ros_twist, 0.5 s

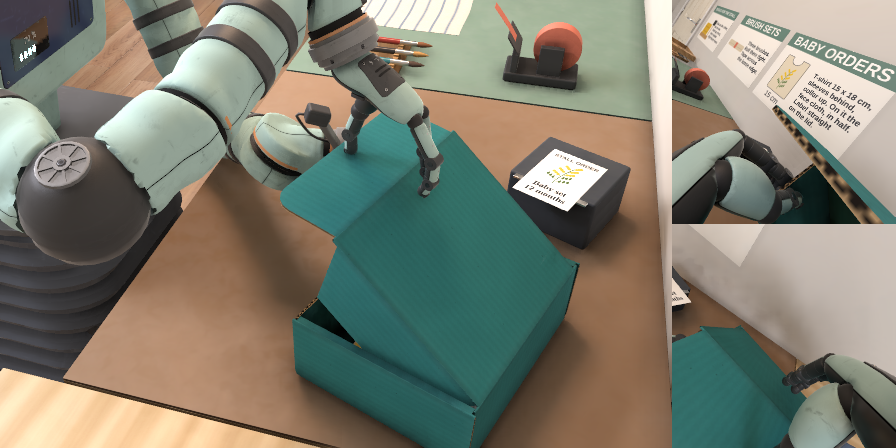R 531 -88 219, -7 2 -100, 94 -32 -7, 78, tips 13 -4 103, 18 86 105, 3 87 105. L 586 13 153, 92 -37 -8, -37 -93 0, 0, tips 12 -34 104, 16 -43 105, 2 -44 105. Base. Camera 657 -693 642, -22 74 -63, 96 28 0

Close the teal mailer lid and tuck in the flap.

right_twist: {linear: {x: 0.005, y: -0.002, z: -0.018}, angular: {x: 0.03, y: 0.09, z: 0.00}}
right_gripper: {position: 0.078}
right_thumb: {thumb_x: 0.000, thumb_y: 0.000, thumb_z: 0.000}
right_index: {index_x: 0.000, index_y: 0.000, index_z: 0.000}
right_middle: {middle_x: 0.000, middle_y: 0.000, middle_z: 0.000}
left_twist: {linear: {x: 0.000, y: 0.000, z: 0.000}, angular: {x: 0.00, y: 0.00, z: 0.00}}
left_gripper: {position: 0.000}
left_thumb: {thumb_x: 0.000, thumb_y: 0.000, thumb_z: 0.000}
left_index: {index_x: 0.000, index_y: 0.000, index_z: 0.000}
left_middle: {middle_x: 0.000, middle_y: 0.000, middle_z: 0.000}
cmd_vel: {linear: {x: 0.000, y: 0.000}, angular: {z: 0.000}}
